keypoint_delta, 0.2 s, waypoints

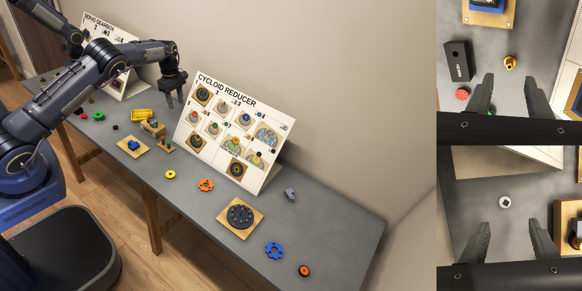R -125 704 969, 15 98 -12, -62 0 -78, 48. L -532 714 1076, 0 100 0, 61 0 79, 38. Base. Camera 809, 5 70 72, 100 -8 0

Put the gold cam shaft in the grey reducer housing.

R508521497495500498501500505 L500511500491500500509499499
